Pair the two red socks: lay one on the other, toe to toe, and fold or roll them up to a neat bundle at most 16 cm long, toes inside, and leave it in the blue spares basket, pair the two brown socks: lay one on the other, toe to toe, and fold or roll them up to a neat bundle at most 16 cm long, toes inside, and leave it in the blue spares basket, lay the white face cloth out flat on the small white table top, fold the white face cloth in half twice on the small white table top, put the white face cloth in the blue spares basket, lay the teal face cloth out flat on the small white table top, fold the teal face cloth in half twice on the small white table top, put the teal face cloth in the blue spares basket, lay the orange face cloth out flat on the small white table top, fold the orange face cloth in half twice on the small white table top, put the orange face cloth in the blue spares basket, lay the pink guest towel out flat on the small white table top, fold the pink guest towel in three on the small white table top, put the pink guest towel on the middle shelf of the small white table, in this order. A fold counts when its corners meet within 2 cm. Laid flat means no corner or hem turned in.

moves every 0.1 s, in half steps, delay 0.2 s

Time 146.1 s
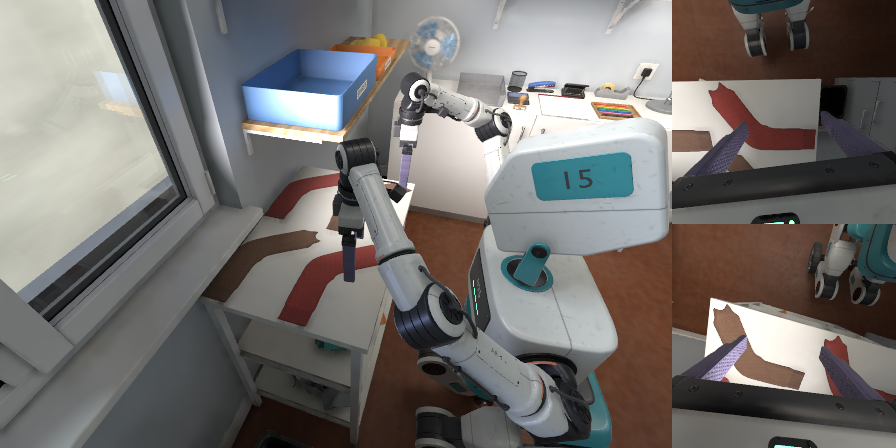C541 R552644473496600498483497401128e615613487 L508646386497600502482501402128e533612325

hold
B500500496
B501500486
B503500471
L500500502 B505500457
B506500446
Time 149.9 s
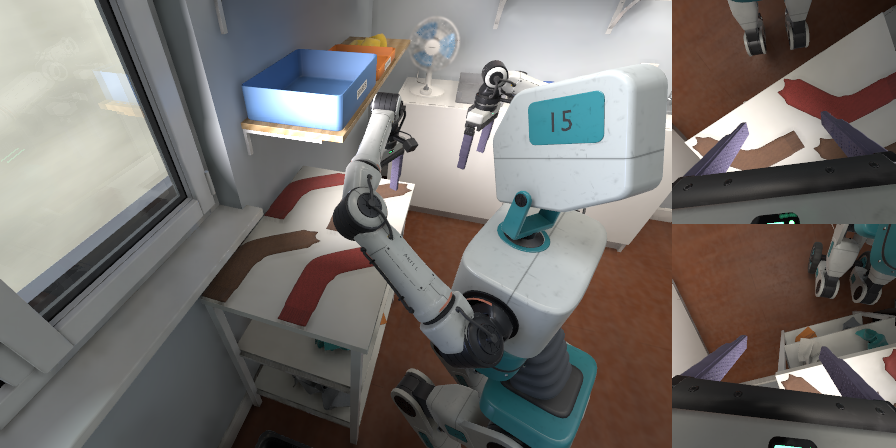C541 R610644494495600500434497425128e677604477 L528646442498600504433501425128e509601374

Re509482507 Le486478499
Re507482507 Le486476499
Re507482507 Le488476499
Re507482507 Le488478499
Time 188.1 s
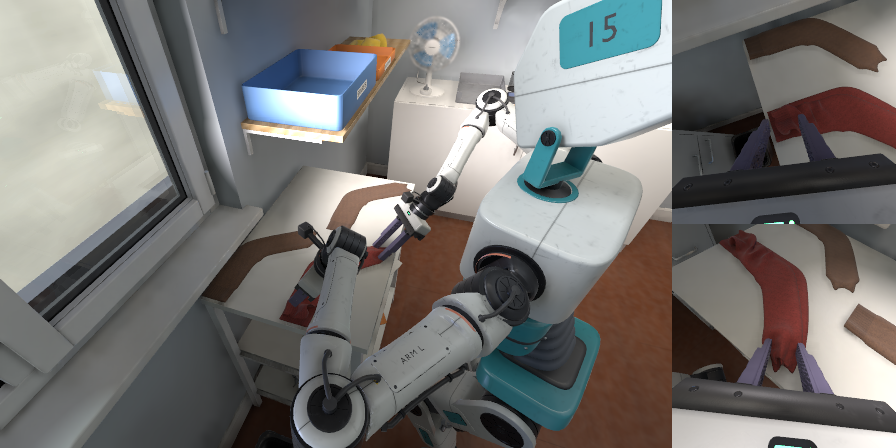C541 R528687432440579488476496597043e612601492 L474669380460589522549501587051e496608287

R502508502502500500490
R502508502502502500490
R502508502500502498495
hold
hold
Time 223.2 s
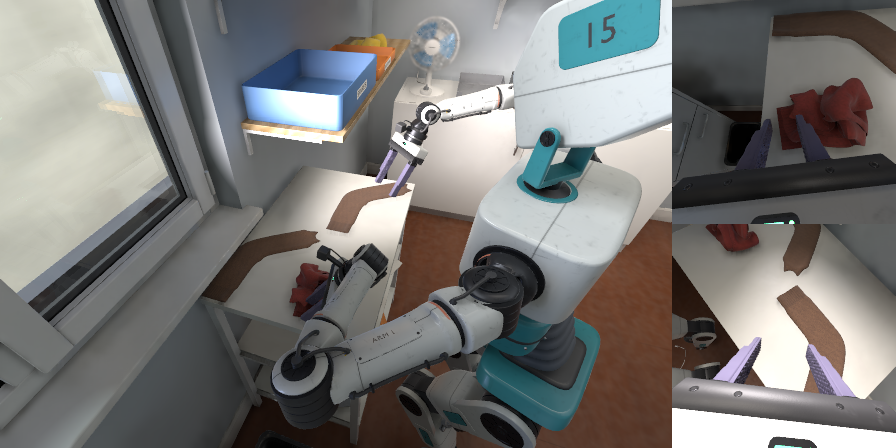C541 R536661481457589483455496589079e641593496 L476687380445583509516500599047e487621303

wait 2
L500502500500500500503
L500504500500500500503
L500506500500500500503
L500506500500500500495
L500506500
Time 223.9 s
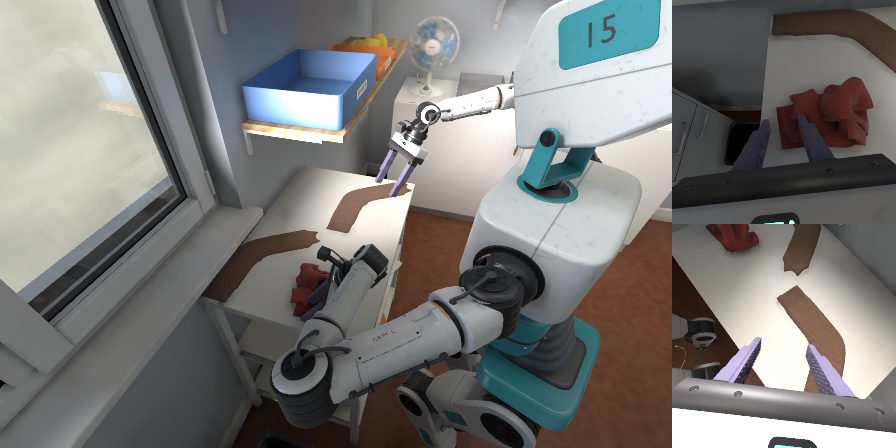C541 R536661481457589483455496589079e641593496 L476688380445583509516500599050e487621303

L500506500
L500506500
L500506500
L500508500
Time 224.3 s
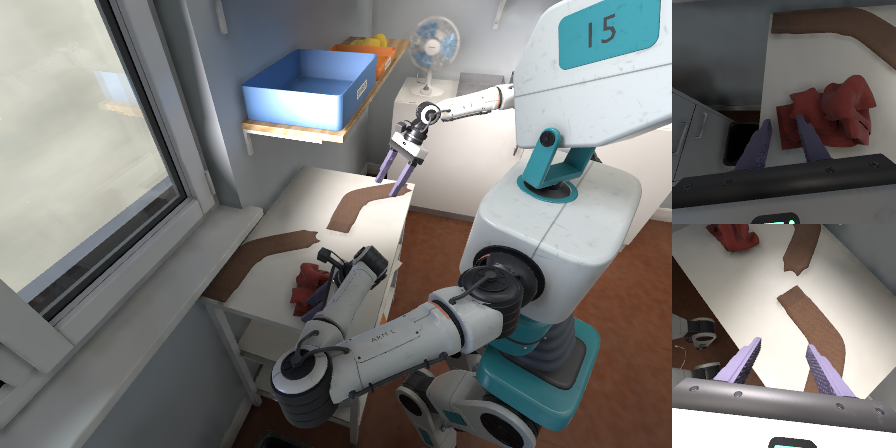C541 R536661481457589483455496589079e641593496 L476689380445583509516500599044e487621304

hold
L500506498500502498486
hold
hold
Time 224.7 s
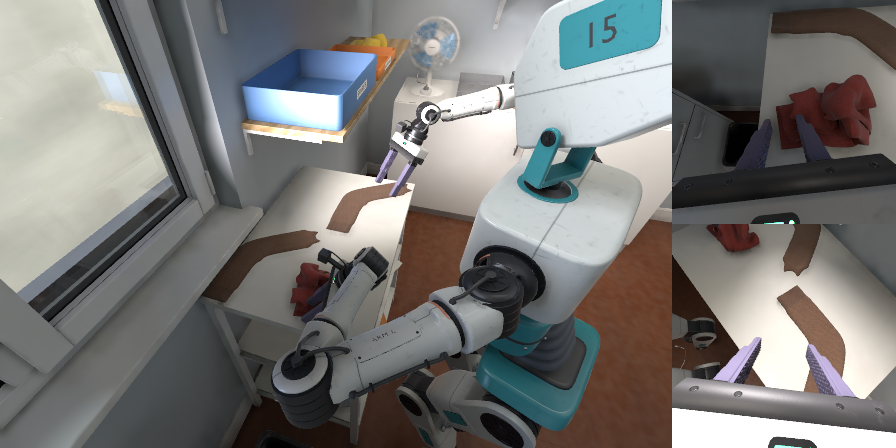C541 R536661481457589483455496589079e641593496 L476689381445583509516499599044e487622304

hold
hold
L500506498498498500497
hold
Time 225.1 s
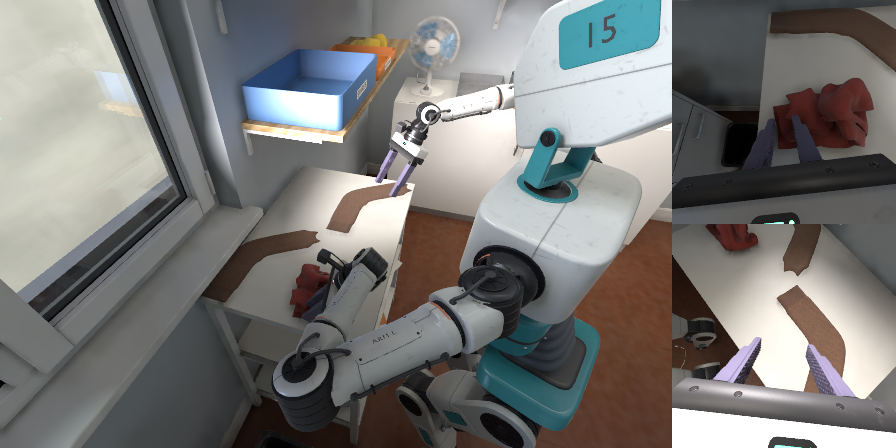C541 R536661481457589483455496589079e641593496 L476689381445583510517499599030e487621303

hold
L500506498498500500490
L500508498498500498490
L500508498498500498497
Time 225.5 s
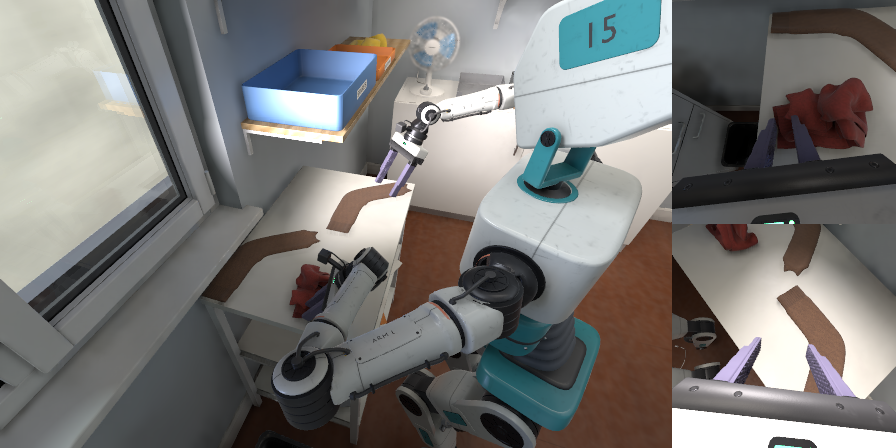C541 R536661481457589483455496589079e641593496 L476689381445583510516499599018e487622303

L500506498
hold
hold
hold
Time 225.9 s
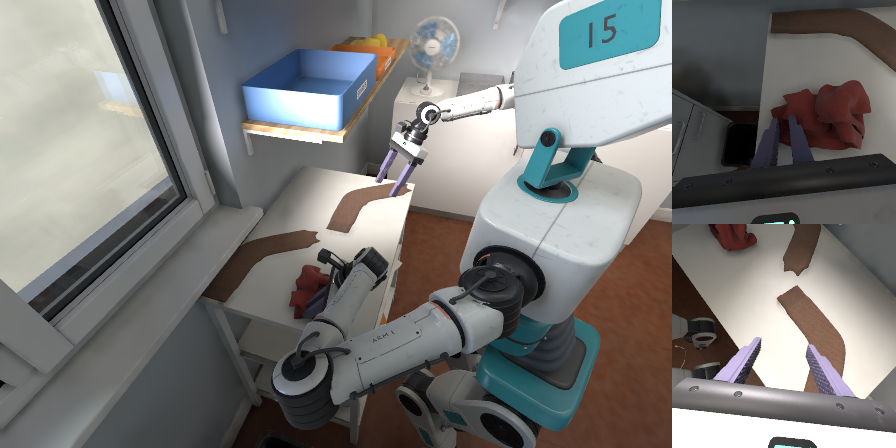C541 R536661481457589483455496589079e641593496 L476689381445583510516499599017e487622303

hold
L500508496498500500493
L500508496498500500493
hold
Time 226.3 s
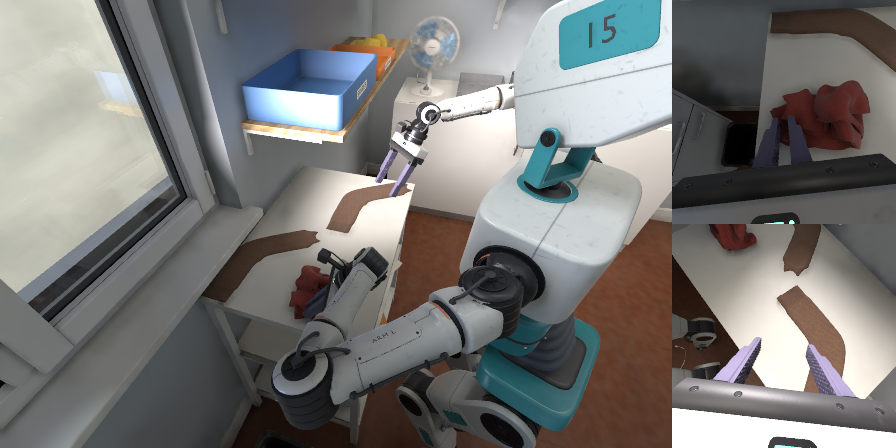C541 R536661481457589483455496589079e641593496 L476689381445583510516499599007e487622303

L500506498
hold
L500508496
hold
hold
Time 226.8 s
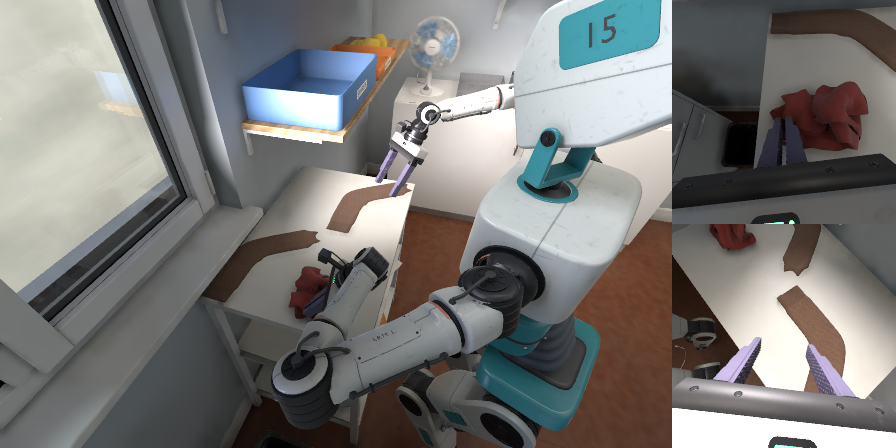C541 R536661481457589483455496589079e641593496 L476689381445583510516499599007e487622304

L500506498
hold
hold
L500508496
hold
L500506496
hold
hold
L500508498
hold
hold
L500506496
hold
hold
L500508498
hold
L500506498
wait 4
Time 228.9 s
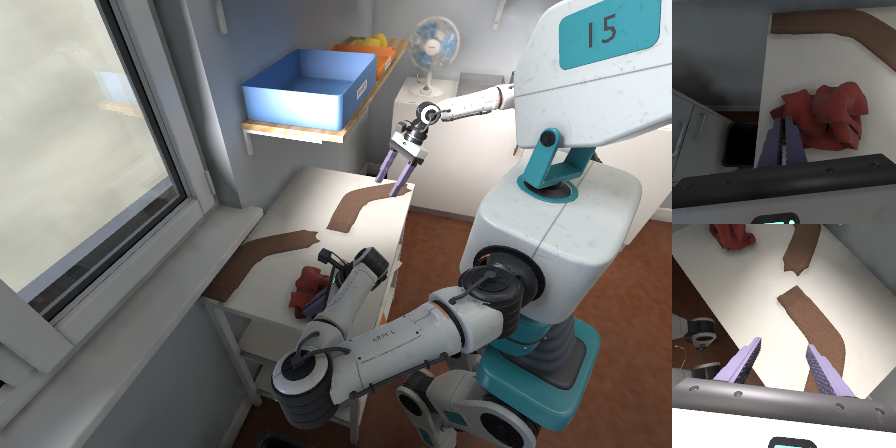C541 R536661481457589483455496589079e641593496 L476689381445583510516499599007e487622304

hold
hold
L500508498
hold
L500506498
hold
hold
hold
hold
hold
hold
L500508498
hold
L500506498
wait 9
L502490496496502496500
L504472498
L504454504498500498495
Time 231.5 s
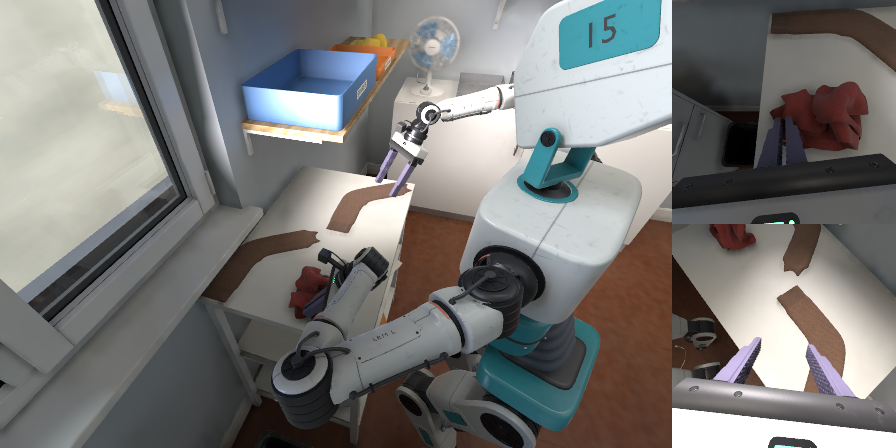C541 R536661481457589483455496589079e641593496 L477689381445583509516499599007e487622304

L503442510
L506440517
L508442521
L507442527498502500500
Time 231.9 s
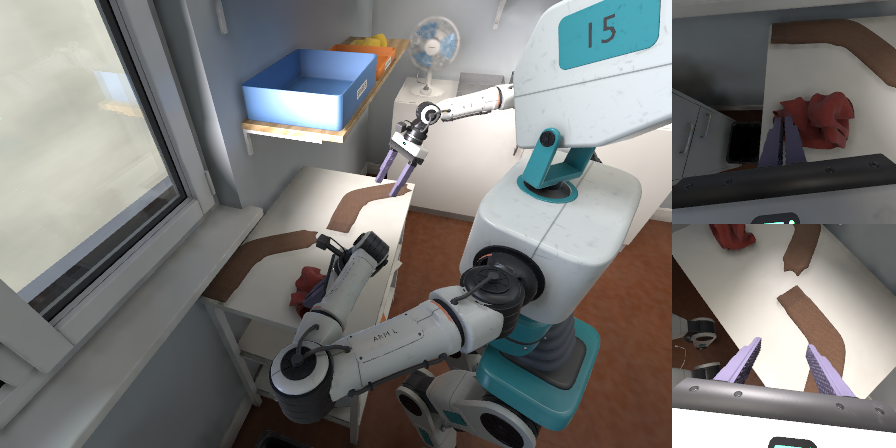C541 R536661481457589483455496589079e641593496 L477678382447584509517500599006e487619304

L507440531500504500500
Re502500500 L510444535500504500500e488472541
L514448540500504500500e487472547
L517452544500506500500e490474555
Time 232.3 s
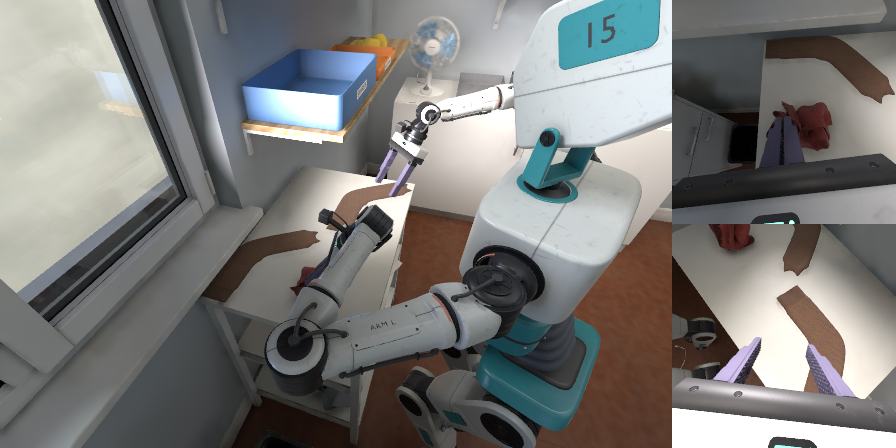C541 R536661481457589483455496589079e641593496 L480664389447584510519501598003e484613313

L517458546500506500500e492470553
L514468538e496464540
L509478525500504500500e501464524
L505488513e501476506
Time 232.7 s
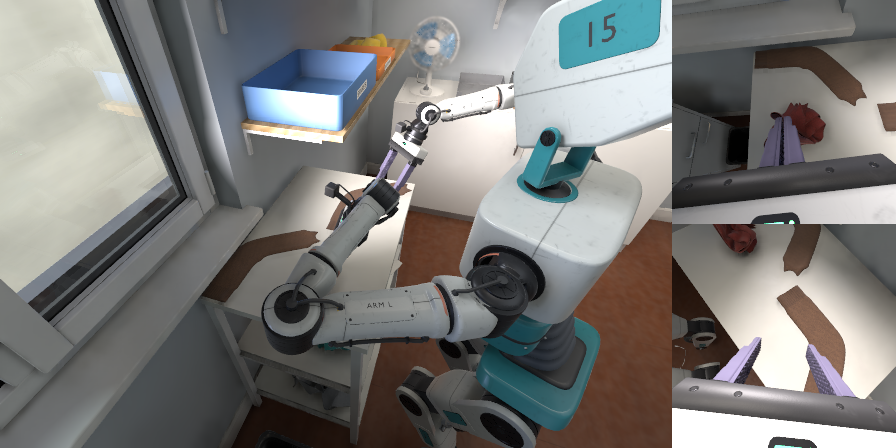C541 R536661481457589483455496589079e641593496 L483655398448584511522501597003e482608322

R500500500
hold
hold
hold
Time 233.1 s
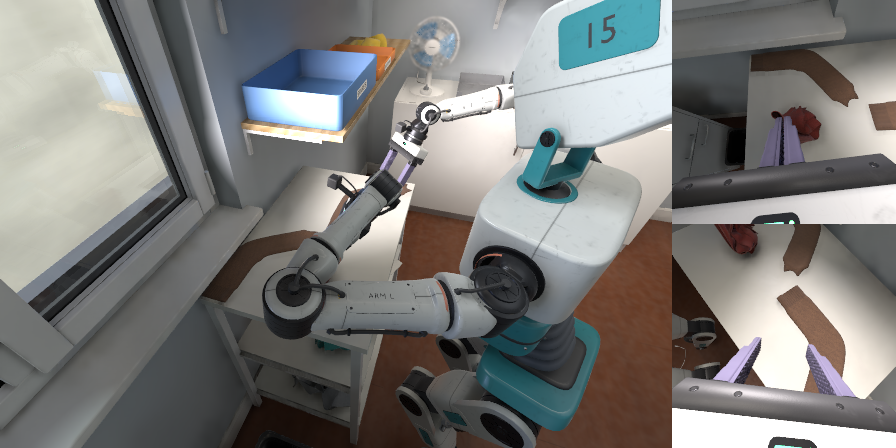C541 R536661481457589483455496589079e641593496 L484653400448584512524501597003e482603325

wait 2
L497508490
L494518479500498500500
L493526471
L493532467500498500500
L493536467500498500500
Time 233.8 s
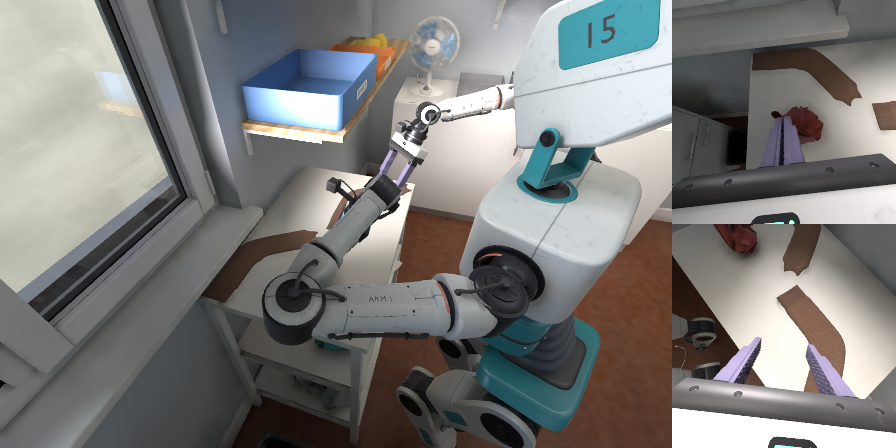C541 R536661481457589483455496589079e641593496 L483656397448584512523501597003e482605321

L491540467500498500500
L491542469500496500500
L491542469
L493544469500496500500
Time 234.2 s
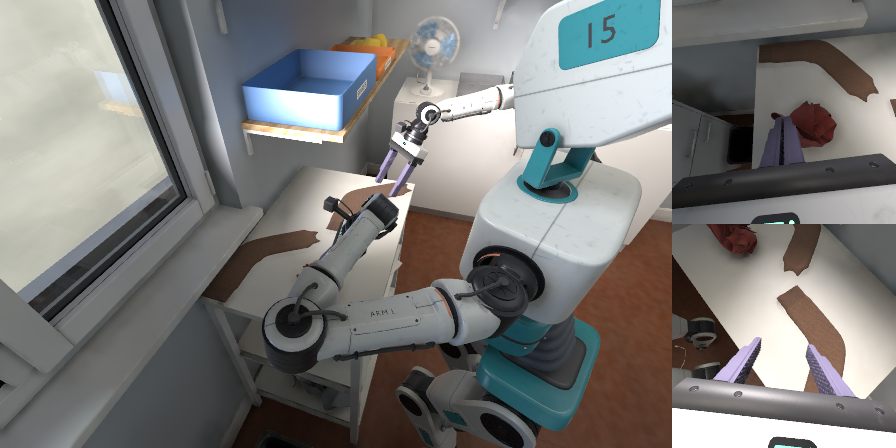C541 R536661481457589483455496589079e641593496 L482663390447584511522501598003e483609314

L495544471500496500500
L495544475500496500500
L492544479
L492546481500498500500
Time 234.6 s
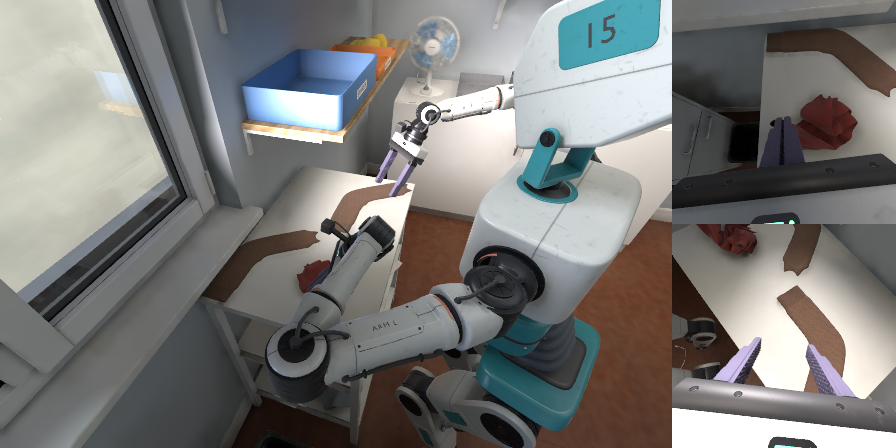C541 R536661481457589483455496589079e641593496 L480673384447584509519501598003e485613307

L494546483
L495538487e505506488
L499530492
L500516496
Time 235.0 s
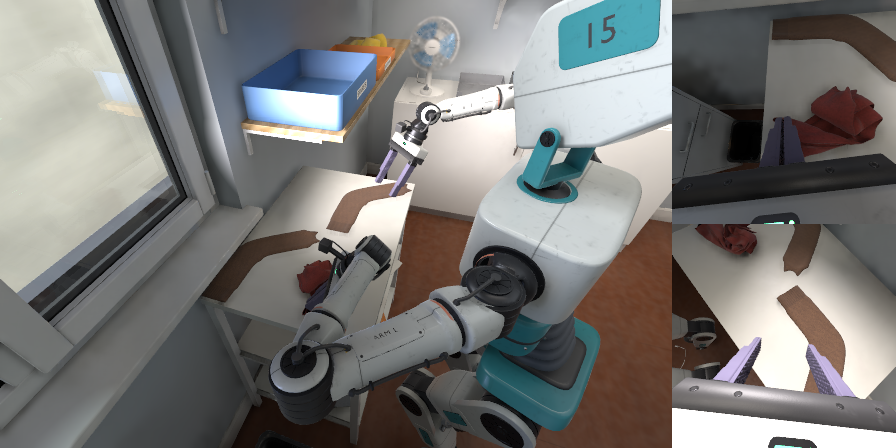C541 R536661481457589483455496589079e641593496 L478683380447584509517501599003e487617303

hold
hold
hold
L500502500500500500515
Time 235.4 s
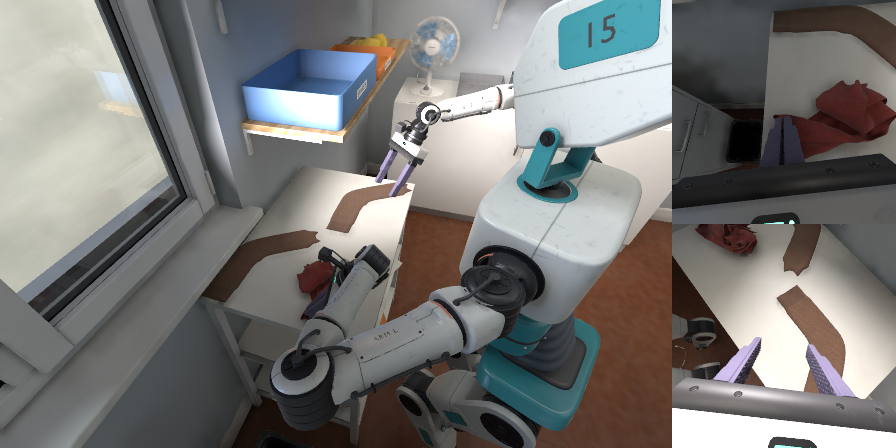C541 R536661481457589483455496589079e641593496 L478687378447584509517501599003e487618302

L500504498500500500518
L499506494
L499504490500500500531
L499504490
L499504492500500500519
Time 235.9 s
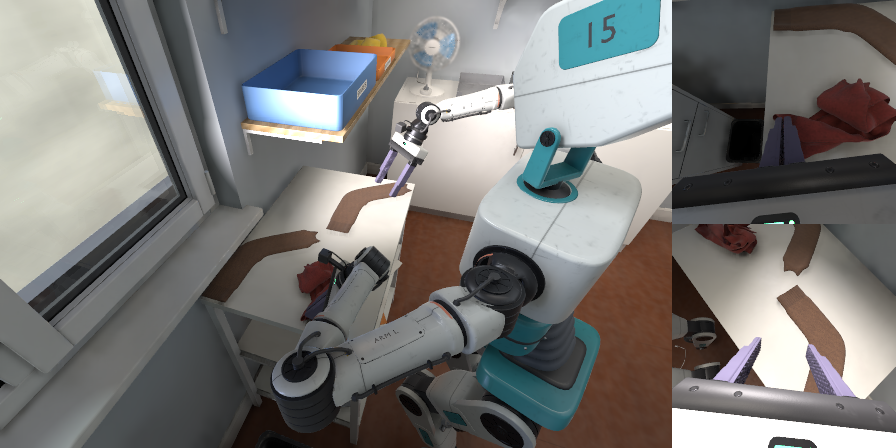C541 R536661481457589483455496589079e641593496 L478687378447584509517501599011e488618301

L499504494
L499504494
L498502496
hold
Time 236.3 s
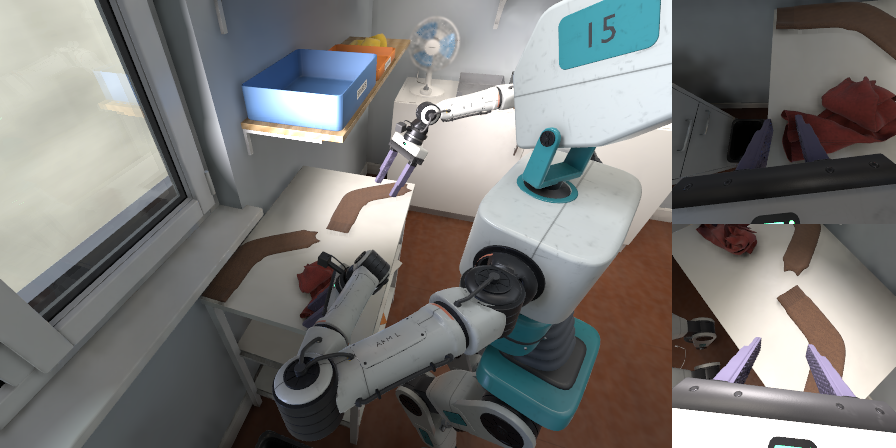C541 R536661481457589483455496589079e641593496 L478688376447584509517500599041e489618299

hold
hold
L498492502497502492503
L496484502496508485510
L496476504496514479500
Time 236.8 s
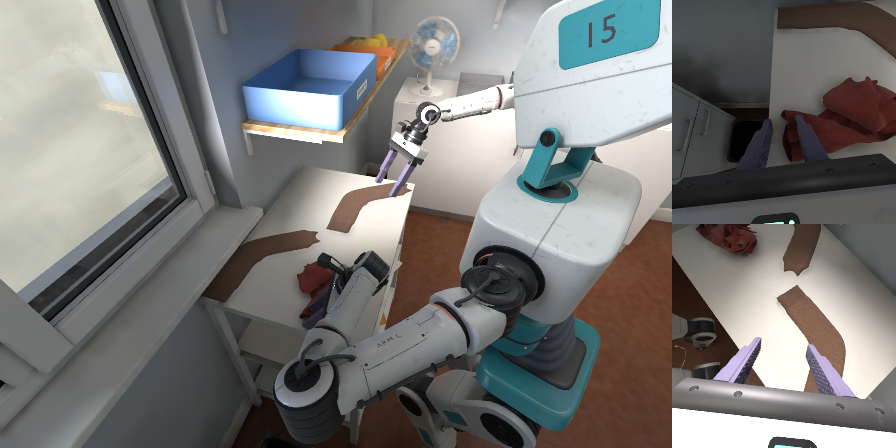C541 R536661481457589483455496589079e641593496 L478688375448585509517501598041e489618298

L498470504494520477516
L500472504496524481500
L502480504496528485504
L502486502495530489500
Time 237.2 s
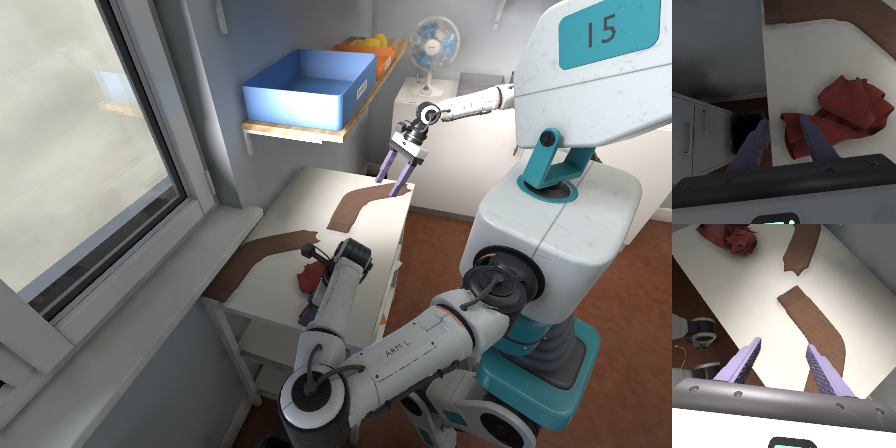C541 R536661481457589483455496589079e641593496 L477682376464593511532501595057e492614292

L502486502497532492504
L504488504497532494500
L504490504496532496503
L506492505496532496500
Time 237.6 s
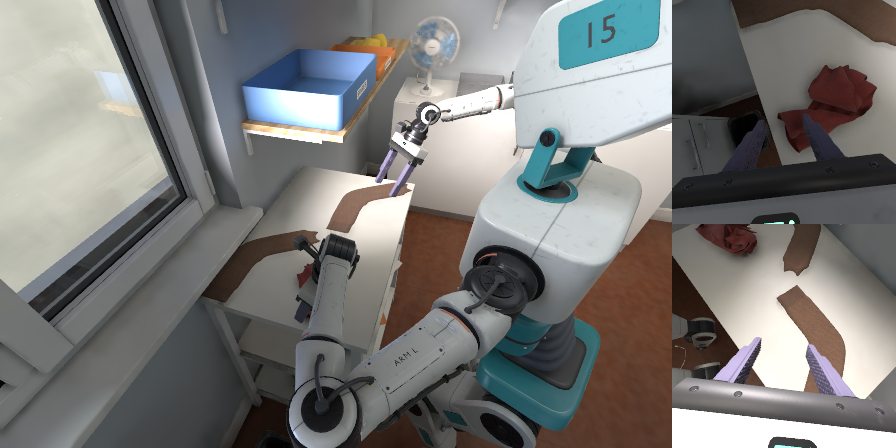C541 R536661481457589483455496589079e641593496 L478679377473595515551501586065e494613289

L508494505496532496500
L506494505498532498500
L506496505498532498504
L504496502498532500500
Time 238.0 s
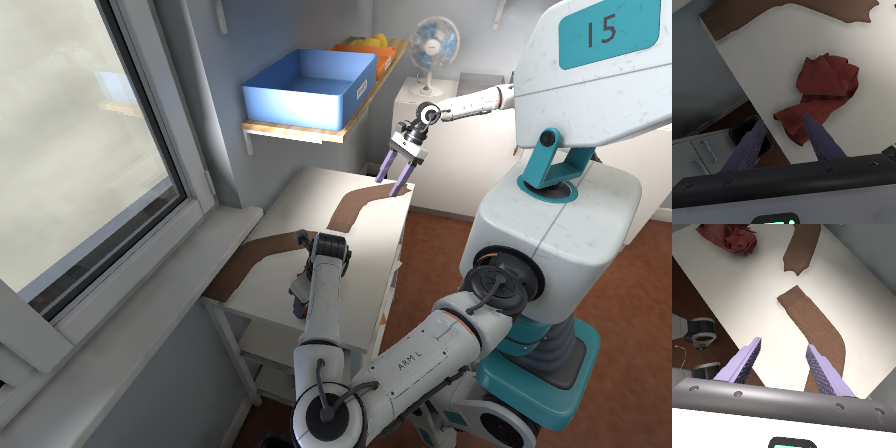C541 R536661481457589483455496589079e641593496 L480678378480596518571501571068e496613287

L504496502500534500503
L504498502502534500500
L504498502502532500500
L504498502502532500500
